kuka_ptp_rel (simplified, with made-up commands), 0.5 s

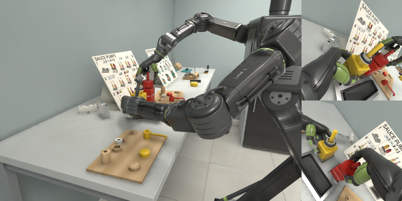R joints 109 30 -117 102 68 -47 64, 537 -67 145, 0 0 -100, 93 36 0, 46, tips 16 15 124, 24 77 126, 6 75 125, -11 43 56, -22 42 51. L joints 47 41 -64 83 131 -25 4, 544 55 77, -16 -93 -32, -99 16 3, 51, tips 15 -14 124, 24 -80 125, 6 -80 126, -10 -43 56, -22 -42 51. Torso joints 453. Base. Camera 232 896 372, 27 -91 -31, -96 -29 0

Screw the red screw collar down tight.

R: PTP_REL {A1 0.21, A2 -5.42, A3 0.07, A4 0.46, A5 -4.13, A6 -13.63, A7 23.94}
R: GRIP(31.0)
L: PTP_REL {A1 -0.21, A2 -0.12, A3 0.16, A4 -0.21, A5 0.08, A6 -0.11, A7 -0.30}
L: GRIP(36.5)
SET_torso({t1 1.4})
